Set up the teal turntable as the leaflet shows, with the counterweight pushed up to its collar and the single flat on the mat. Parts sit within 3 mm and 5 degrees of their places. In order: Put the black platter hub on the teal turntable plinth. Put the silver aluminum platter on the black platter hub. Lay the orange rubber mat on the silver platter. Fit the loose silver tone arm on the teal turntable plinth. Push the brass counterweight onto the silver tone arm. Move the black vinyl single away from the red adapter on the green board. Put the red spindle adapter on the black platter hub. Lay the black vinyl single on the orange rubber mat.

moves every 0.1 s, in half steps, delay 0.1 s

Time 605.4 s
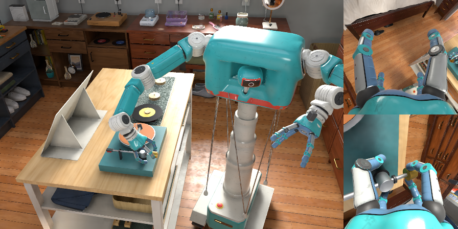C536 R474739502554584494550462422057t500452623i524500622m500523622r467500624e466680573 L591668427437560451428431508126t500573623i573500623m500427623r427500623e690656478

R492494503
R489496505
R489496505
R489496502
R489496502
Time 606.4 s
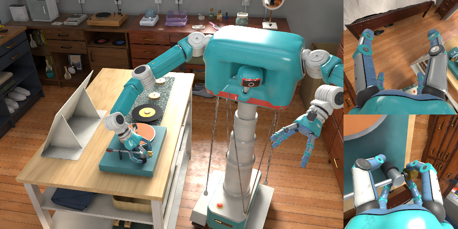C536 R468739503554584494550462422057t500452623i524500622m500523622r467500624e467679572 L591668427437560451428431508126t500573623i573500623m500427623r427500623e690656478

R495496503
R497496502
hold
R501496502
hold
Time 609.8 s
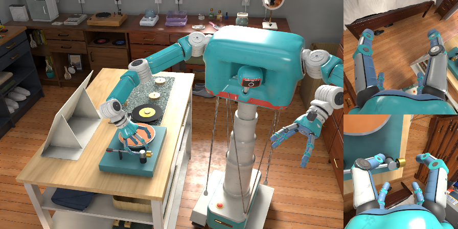C536 R465723504547588496564463433070t500458623i541500623m500541623r458500623e462671576 L591668427437560451428431508126t500573623i573500623m500427623r427500623e690656478

R497468509486464523500t500511500i488500500m500488500r512500500 L501498502
R498470508487466520500t500511500i488500500m500488500r512500500
R498474508488472518500t500512500i488500500m500488500r512500500
R498480508490480514500t500512500i488500500m500488500r512500500e490482514
R500488504495488508500t500505500i497500500m500497500r504500500
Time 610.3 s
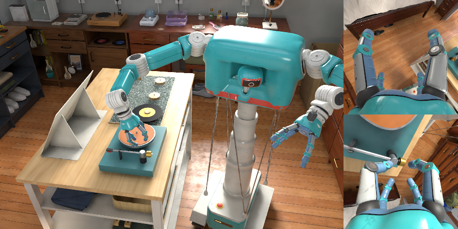C536 R464717506533594496585469456040t500473623i527500623m500526623r473500623e459666580 L591668427437560451428431508126t500573623i573500623m500427623r427500623e690656478

Rt500507498i489500496m500489496r512500496
Rt500503500i496500500m500497500r504500500
Rt500506498i491500497m500492497r509500497
Rt500513494i482500491m500482491r518500491
Rt500502499i497500499m500497499r503500499
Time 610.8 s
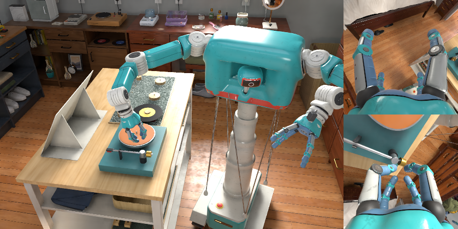C536 R464716506531595497587471460015t500485620i513500620m500513619r487500620e459665580 L591668427437560451428431508126t500573623i573500623m500427623r427500623e690656478

Rt500506498i491500496m500491497r509500496
Rt500493504i509500505m500509505r491500505
Ri509500505m500509505r491500505 B500500494
Rm500509504 B499500482
R499496503i505500502r495500502 B499500467
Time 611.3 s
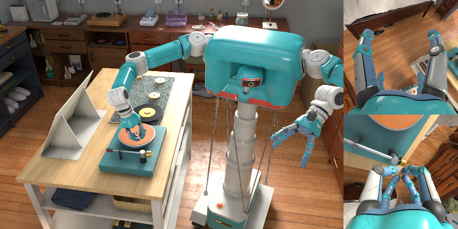C536 R463716507531595496586470459020t500482622i515500622m500516622r485500622e459665583 L590668427436560451428431509126t500573623i573500623m500427623r427500623e688656476

R497496507 L499496506 B499499455
R498498504 L497496502 B498497445
L497498499 B497496436
R501496502 L498496501 B498494430
B498491427
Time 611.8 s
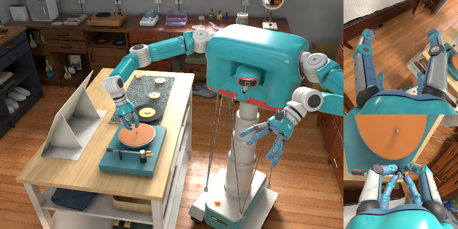C536 R453716535529595491577471443024t500481623i518500623m500518623r482500623e464665612 L561668432428560464431431523126t500573623i573500623m500427623r427500623e664656459

R498498501 B497489426
B498487426
L502496503 B499484428
R498498501 B500482438
B501480450
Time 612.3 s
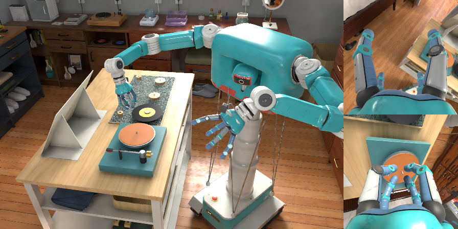C536 R446716577526595482557470424024t500481623i518500623m500518623r482500623e477665644 L521668448421560486440431541126t500573623i573500623m500427623r427500623e632656446

L503496498 B501478464
R501496497 B500475482
L506496498 B500474491
hold
R501498502
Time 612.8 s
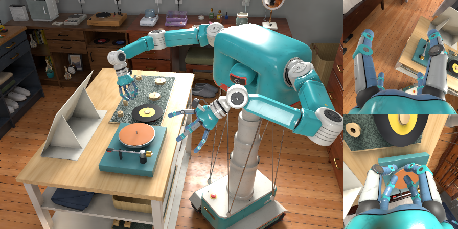C536 R446716588524595481551470419024t500481623i518500623m500518623r482500623e482665653 L511668453420560492444431545126t500573623i573500623m500427623r427500623e621656443

hold
L502498499
hold
hold
B500500500
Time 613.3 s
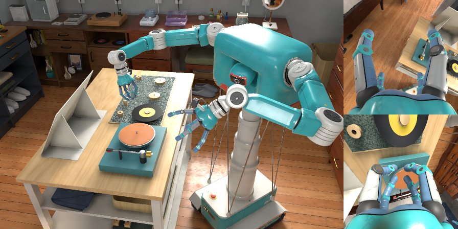C536 R446716588524595481551470419024t500481623i518500623m500518623r482500623e481665652 L511668453420560492444431546126t500573623i573500623m500427623r427500623e621656443

R505502497499502498500
R511508491499506498500
R523514480500508496500e502520496
R531520475497512492500e505534497
R540528469497518488500e509548496
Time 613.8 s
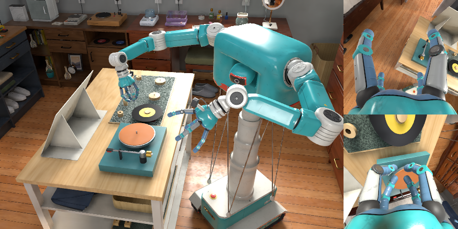C536 R449719585526594479547469417024t500481623i518500623m500518623r482500623e482669652 L511668453420560492444431545126t500573623i573500623m500427623r427500623e621656443

R547530462496522486500e512552497
R555532460495528484500e515558497
R560532456495532482500e522566500
R564532456492538477500e529576500
R567528457491544472500e537580505
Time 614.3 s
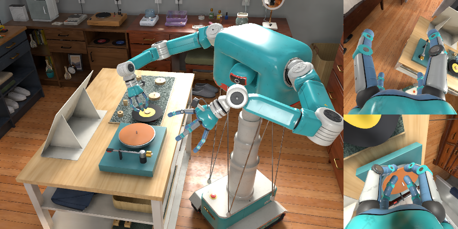C536 R463728573533589467519460410024t500481623i518500623m500518623r482500623e487687651 L511668453420560492444431545126t500573623i573500623m500427623r427500623e621656443

R566520462492548469500e545582507
R562514467492554465500e553586508
R553508475489560462500e564586514
R545502488491564456500e573584517
R533498500491570453500e581580519
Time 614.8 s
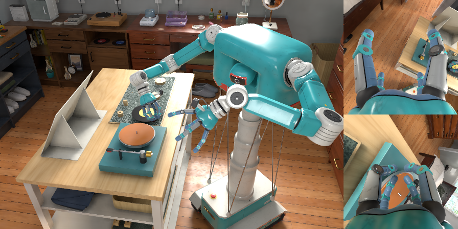C536 R479733564536573442460456420024t500481623i518500623m500518623r482500623e503709654 L511668453420560492444431545126t500573623i573500623m500427623r427500623e621656443

R522496512491574449500e591576520
R510494527491576446500e597570521
R501498545492576443500e601560520
R493500562492578443500e607552521
R488504577490578444500e610542519
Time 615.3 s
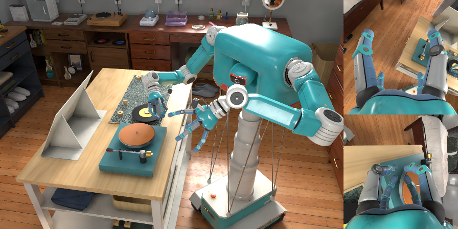C536 R482733573513552415402493481024t500481623i518500623m500518623r482500623e529727660 L511668453420560492444431545126t500573623i573500623m500427623r427500623e621656443

R486508588490578444500e609532518
R488512599490576447500e605522515
R492512605491572453500e601516513
R496514608492568458500e595508510
R502514606491564460500e586502508
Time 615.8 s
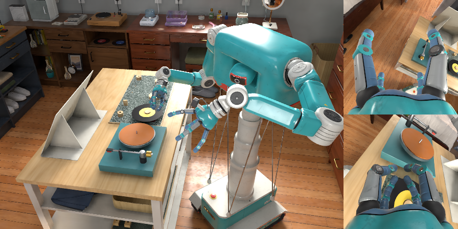C536 R478736597478546414416536541024t500481623i518500623m500518623r482500623e558733664 L511668453420560492444431546126t500573623i573500623m500427623r427500623e621656443

R508512600493558467500
R510508593494550473500
R512506581495542477500
R512504566495536482500
R511502550497526488500
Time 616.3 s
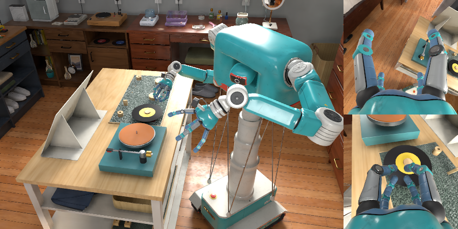C536 R479740622453551428457558570024t500481623i518500623m500518623r482500623e575732665 L511668453420560492444431546126t500573623i573500623m500427623r427500623e621656443

R509500532497516492500
R505498516500508496500
hold
hold
R500518500
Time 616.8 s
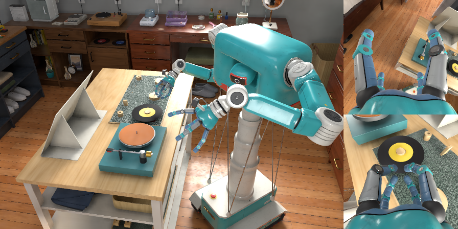C536 R481740628448553433468560573024t500481623i518500623m500518623r482500623e578731665 L511668453420560492444431546126t500573623i573500623m500427623r427500623e621656443

R499536503
R497544499
R494542494
R493532493
R493522493
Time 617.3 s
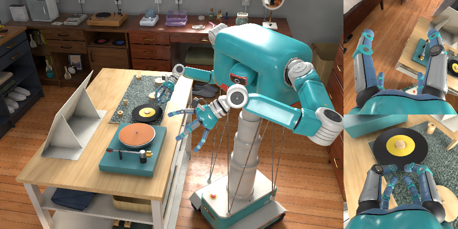C536 R480750628448553433468560573024t500481623i518500623m500518623r482500623e579732663 L511668453420560492444431546126t500573623i573500623m500427623r427500623e621656443

R495512492
R495502492
R493498490
R491498487
R487496484
